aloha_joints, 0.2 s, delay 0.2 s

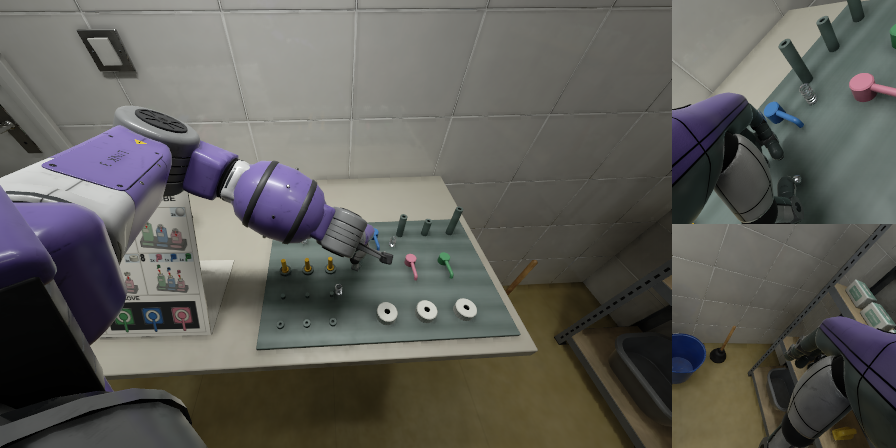R joints 96 84 -40 109 -96 89 -157, 439 -400 408, 0 0 -100, 100 0 0, 96, tips 15 -12 123, 21 106 124, 4 106 125, -13 107 122. L joints 95 56 -110 112 26 -64 99, 482 238 35, 0 0 -100, -96 -29 0, 11, tips 18 -29 106, 18 -65 108, 6 -44 74, -10 -40 66. Torso joints 466. Base. Head 37 46. Camera 134 49 556, 56 42 -72, 60 -80 0
[1.664, 0.974, -1.914, 1.953, 0.448, -1.109, 1.726, 0.11, 0.018, -0.029, 0.106, 0.018, -0.065, 0.108, 0.006, -0.044, 0.074, -0.010, -0.040, 0.066, 1.681, 1.460, -0.698, 1.903, -1.667, 1.562, -2.739, 1.00, 0.015, -0.012, 0.123, 0.021, 0.106, 0.124, 0.004, 0.106, 0.125, -0.013, 0.107, 0.122, 0.466, 0.000, 0.000, 0.000, 0.648, 0.797]

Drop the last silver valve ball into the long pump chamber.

[1.617, 0.934, -1.943, 1.885, 0.390, -1.064, 1.778, 0.11, 0.018, -0.029, 0.106, 0.018, -0.065, 0.108, 0.006, -0.044, 0.075, -0.010, -0.040, 0.066, 1.679, 1.461, -0.699, 1.903, -1.667, 1.560, -2.739, 1.00, 0.015, -0.012, 0.123, 0.021, 0.106, 0.124, 0.004, 0.106, 0.125, -0.013, 0.107, 0.122, 0.467, 0.000, 0.000, 0.000, 0.647, 0.796]
